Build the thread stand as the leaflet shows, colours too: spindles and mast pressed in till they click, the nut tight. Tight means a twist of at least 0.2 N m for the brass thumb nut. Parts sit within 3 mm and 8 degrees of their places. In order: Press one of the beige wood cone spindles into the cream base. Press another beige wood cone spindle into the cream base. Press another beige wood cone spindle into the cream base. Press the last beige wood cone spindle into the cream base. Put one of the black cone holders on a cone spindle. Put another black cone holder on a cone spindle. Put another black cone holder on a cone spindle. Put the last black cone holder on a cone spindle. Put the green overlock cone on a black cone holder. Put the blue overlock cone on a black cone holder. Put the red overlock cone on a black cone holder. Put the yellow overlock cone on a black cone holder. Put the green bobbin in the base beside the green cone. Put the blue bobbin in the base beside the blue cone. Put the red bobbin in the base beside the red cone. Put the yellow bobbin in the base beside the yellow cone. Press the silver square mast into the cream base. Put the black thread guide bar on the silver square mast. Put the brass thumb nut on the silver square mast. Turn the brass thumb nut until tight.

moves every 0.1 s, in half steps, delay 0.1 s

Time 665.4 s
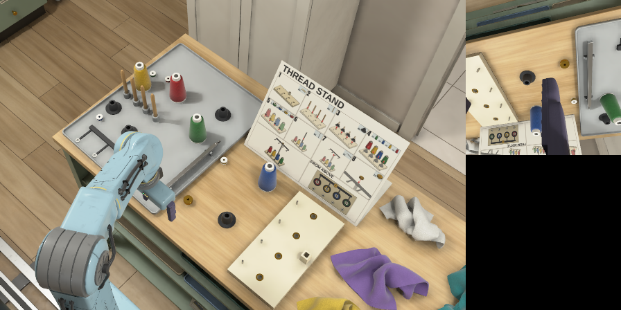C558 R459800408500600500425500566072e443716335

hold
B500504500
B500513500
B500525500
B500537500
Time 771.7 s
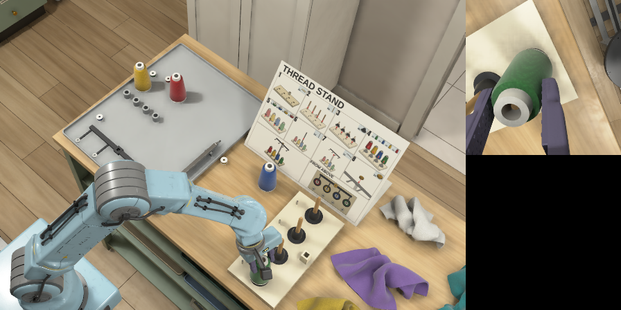C558 R524839379516595474417499444042e455736379

hold
R500502502
R500502502500500500500
hold
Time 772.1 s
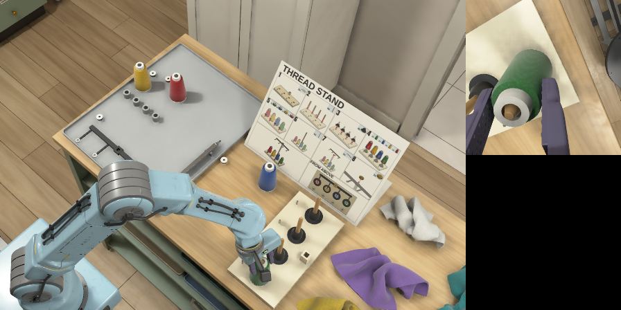C558 R524842379517595474417499444042e457738379

R500502500
R500502500500500502516
hold
hold
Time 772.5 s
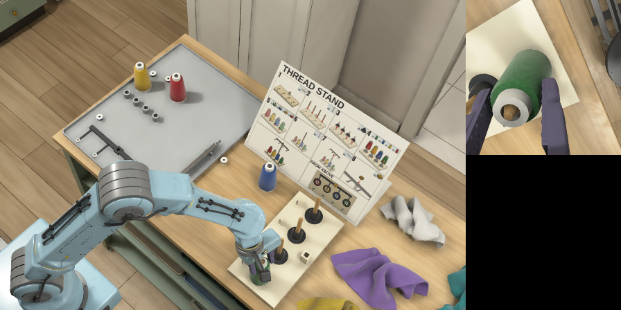C558 R524842379516595474417499444049e457738379

hold
R500496500
R500472498
R496446501
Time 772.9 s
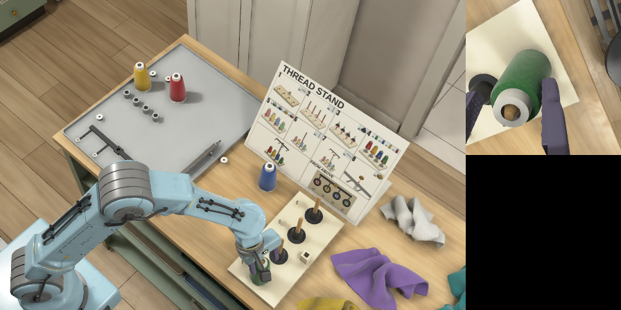C558 R524841379516595474417499444058e457738379

R498432527
R506436560
R510458589
R510480602
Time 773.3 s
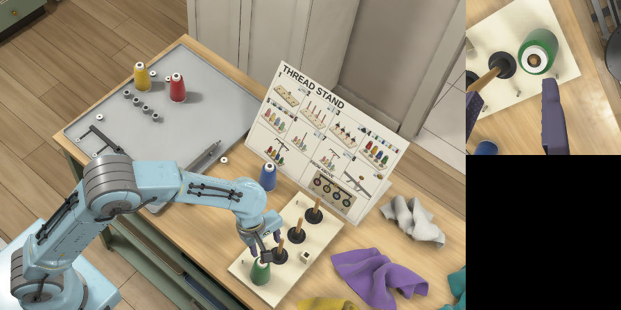C558 R524827388517595474417499444058e451734380

R514496609
R513506607
R512508612500500498500
R512508612e525536553
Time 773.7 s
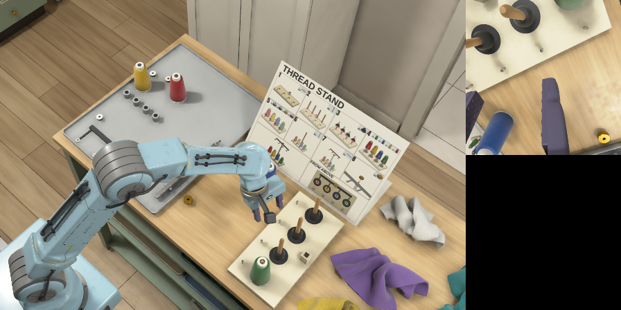C558 R527827412516595474417499444058e454738391

R511508608
R513508605
R512508610
R513510603
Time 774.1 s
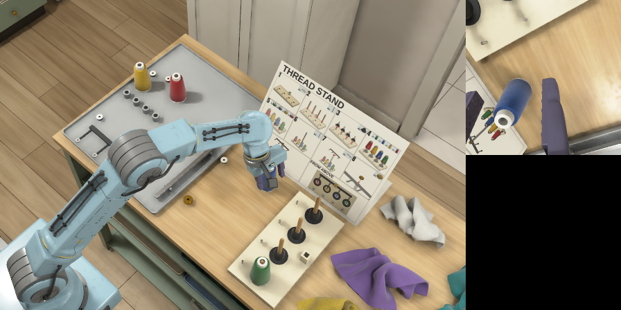C558 R529828436517595474417500445058e459747403

R510522584
R506532562
R503534532
R503530508
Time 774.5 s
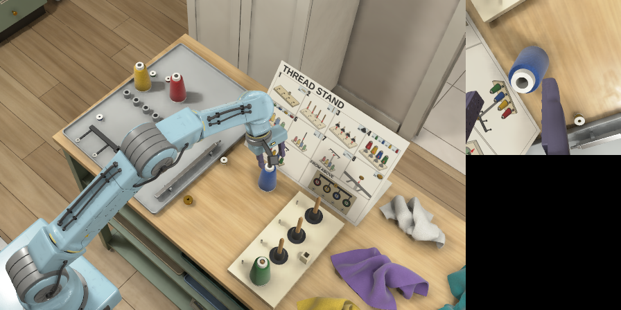C558 R531833453517595474417500444059e463758415

R502516500
R500506500
hold
hold
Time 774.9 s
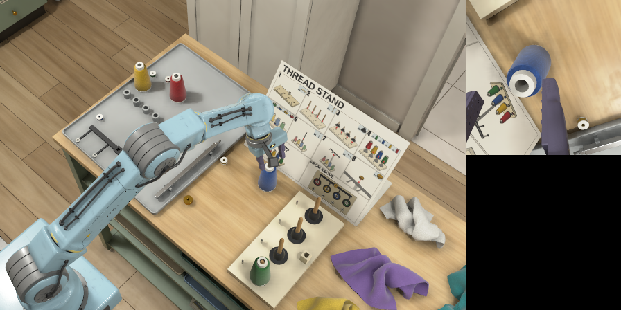C558 R531837453517595474417500444058e464760417

R500518498
R498538498
R500544500
R502538502
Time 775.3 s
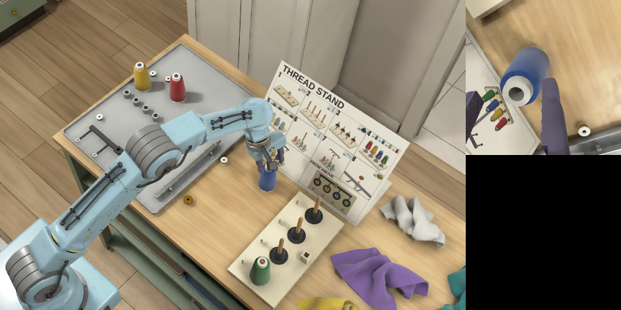C558 R531842453517595474417500444058e465761417

R502532502
R502522502
R500510500
R500502500
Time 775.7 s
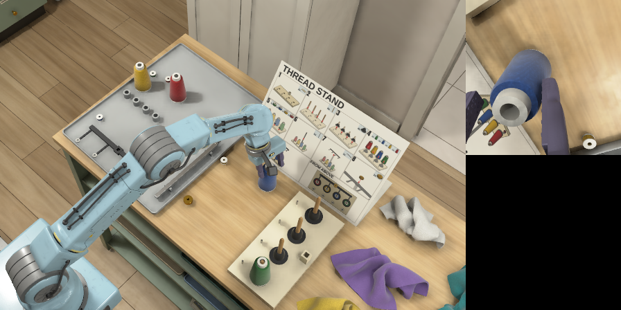C558 R532848453517595474417500444058e466765418

R500500500
hold
R500500500500500500460
R500500500500500500460
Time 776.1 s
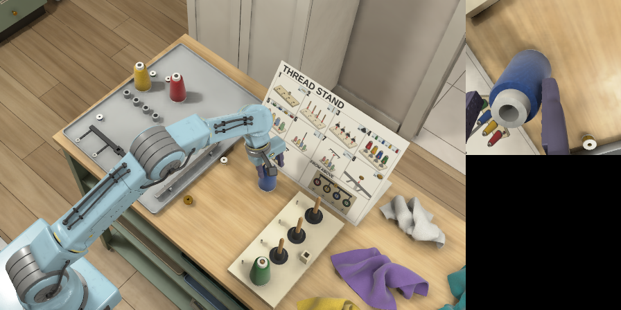C558 R531848453517595474417500444058e467765418

R500500500500500500460
R500500500500500500460
R500500500500500500490
R500500500500500500490
